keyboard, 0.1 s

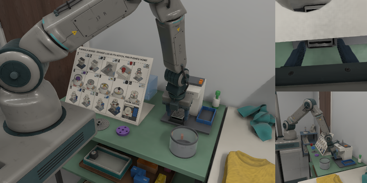R 170 527 772, 14 95 27, 89 0 -45, 64. Base. Camera 582, 0 47 88, 100 0 0

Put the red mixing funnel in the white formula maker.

> a11 r12 s10 k1 j1 x1
